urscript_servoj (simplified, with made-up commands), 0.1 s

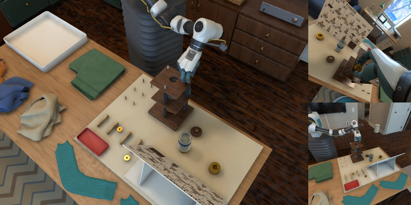R joints 55 -15 60 -47 -103 65, 614 -191 291, 0 0 -100, 35 -94 -1, 20, tips 15 29 124, 24 63 126, 6 64 125, -10 43 56, -22 42 51. Torso joints 417. Base. Camera 1193 -683 1199, -50 27 -83, 51 86 -3
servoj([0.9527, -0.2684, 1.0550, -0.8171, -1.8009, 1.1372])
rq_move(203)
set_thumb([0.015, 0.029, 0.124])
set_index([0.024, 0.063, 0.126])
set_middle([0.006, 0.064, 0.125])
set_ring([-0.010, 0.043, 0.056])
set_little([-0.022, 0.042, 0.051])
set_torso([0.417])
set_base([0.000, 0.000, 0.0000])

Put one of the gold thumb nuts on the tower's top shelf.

servoj([1.0613, -0.2622, 0.8253, -0.8199, -1.9109, 1.4934])
rq_move(242)
set_thumb([0.016, 0.036, 0.122])
set_index([0.023, 0.059, 0.125])
set_middle([0.006, 0.060, 0.124])
set_ring([-0.011, 0.042, 0.056])
set_base([0.000, 0.000, 0.0002])
